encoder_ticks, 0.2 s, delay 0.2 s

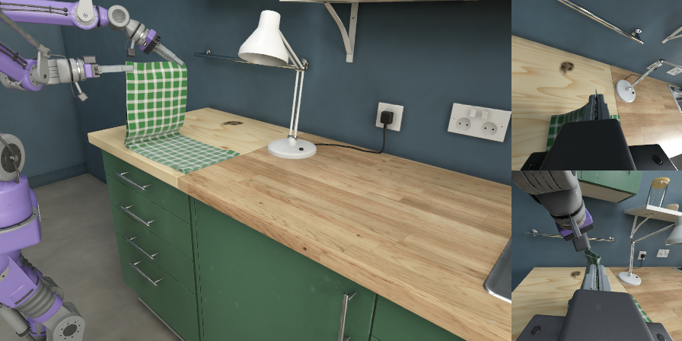R joints -41 -18 119 -94 55 92, 424 -56 280, 97 -24 -2, -24 -97 3, 3. L joints -19 9 90 11 35 24, 612 -63 279, 69 -37 -62, 0 -86 51, 3. Torso joints 323. Camera -176 -1205 445, 66 64 -39, 70 -72 0
1583,1844,3400,976,2675,3097,3,1835,2155,3075,2177,2445,2326,3,323

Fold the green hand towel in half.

1672,1847,3449,1077,2667,3199,0,1738,2233,3132,1968,2485,2496,0,323
